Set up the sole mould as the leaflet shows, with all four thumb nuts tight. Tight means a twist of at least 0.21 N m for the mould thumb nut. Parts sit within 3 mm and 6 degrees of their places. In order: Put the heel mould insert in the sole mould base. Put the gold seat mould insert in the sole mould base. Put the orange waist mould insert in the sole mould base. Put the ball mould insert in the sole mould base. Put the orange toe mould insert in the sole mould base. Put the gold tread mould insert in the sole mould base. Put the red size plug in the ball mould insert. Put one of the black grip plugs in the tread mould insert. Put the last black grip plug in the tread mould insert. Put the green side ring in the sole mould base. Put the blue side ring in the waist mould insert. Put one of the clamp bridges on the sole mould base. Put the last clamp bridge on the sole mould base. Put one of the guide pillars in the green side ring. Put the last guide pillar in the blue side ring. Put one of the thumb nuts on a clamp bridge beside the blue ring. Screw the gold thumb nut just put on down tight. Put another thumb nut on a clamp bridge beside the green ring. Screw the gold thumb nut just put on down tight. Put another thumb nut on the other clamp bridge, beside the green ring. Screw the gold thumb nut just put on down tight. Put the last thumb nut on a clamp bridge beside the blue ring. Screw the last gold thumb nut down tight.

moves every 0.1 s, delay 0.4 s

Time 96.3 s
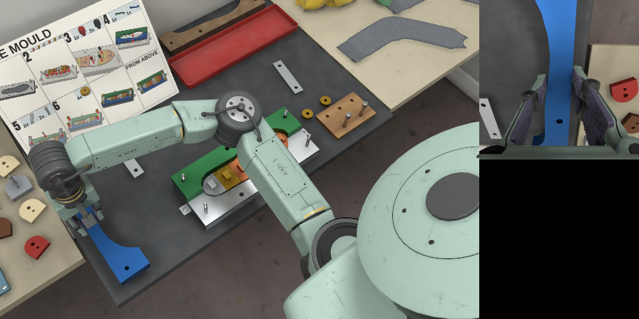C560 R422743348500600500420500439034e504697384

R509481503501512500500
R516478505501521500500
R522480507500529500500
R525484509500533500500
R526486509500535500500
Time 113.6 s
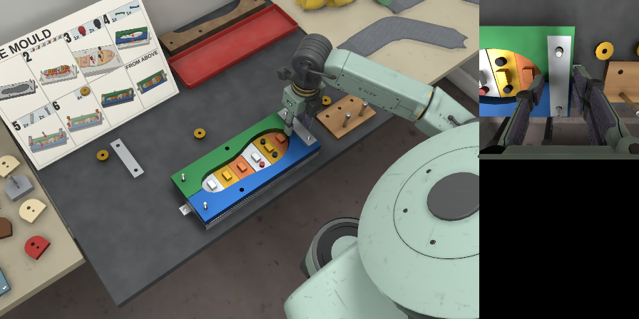C560 R543740411500600500580500560042e620691366

R446491491
R439496490
R438499489
R437501488
R436502488e446503528
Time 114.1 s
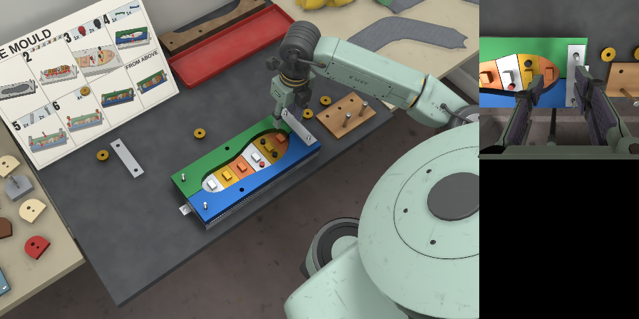C560 R532730410500600500580500559048e613684370

R435504488e443511528
R436506488e441508521
R438506490e442502513
R436507490
R436510490
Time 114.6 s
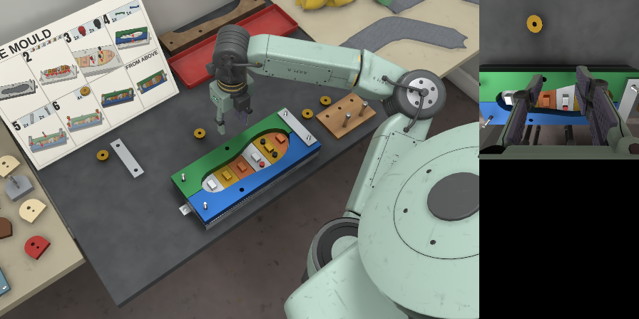C560 R499729404500600500580500559048e586679386

R439512490
R443515490
R447517491
R457519494
R469519496
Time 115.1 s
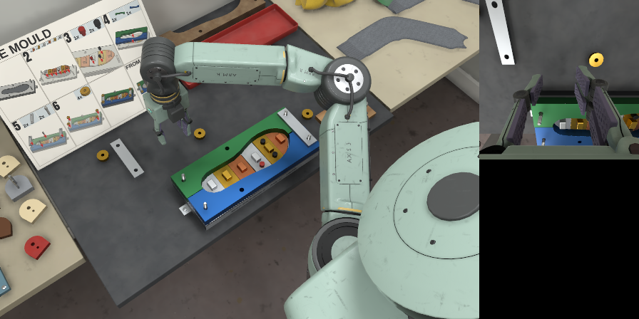C560 R464733399500600500580500559048e553681394

R482517498
R492514499
R497508500
hold
hold
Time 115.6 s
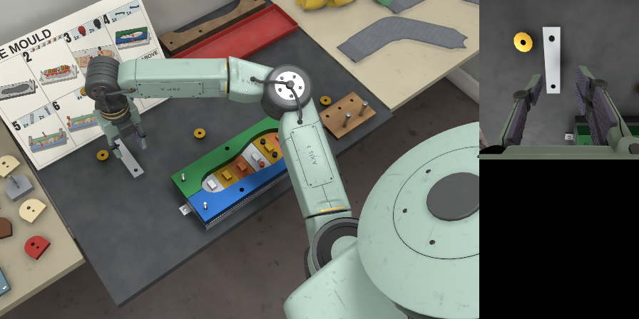C560 R440741395501600500580500559048e528686392

hold
hold
R500507502500499500500
R500514503
R500517502
R500515500
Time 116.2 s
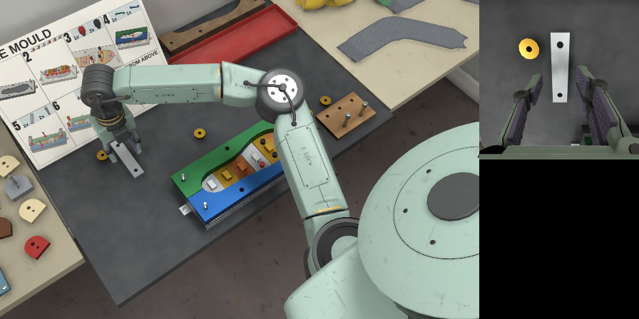C560 R436746395500600500580500559048e526688392

R500510500
R500505500500500500467
R500502500
hold
hold
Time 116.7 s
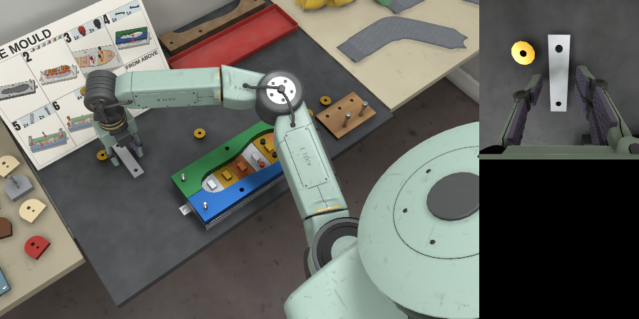C560 R436751396500600500580500560048e526691393

hold
hold
hold
hold
R500499500
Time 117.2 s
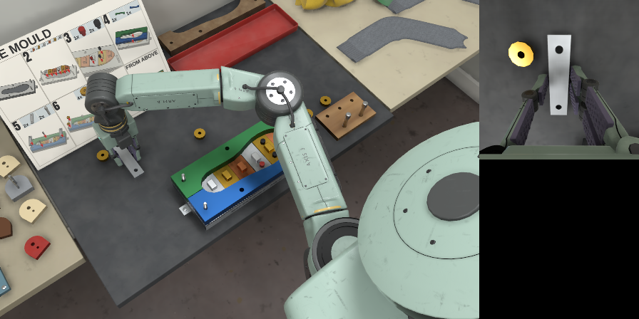C560 R436753396500600500580500560028e526692393

R500494500
R499488499
R499481500
R499477500
R500480501
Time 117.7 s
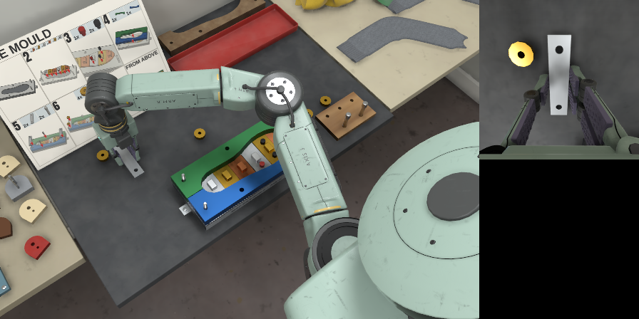C560 R436753396500600500580500560028e526692393

R500486500
R500493500
hold
hold
R508493495
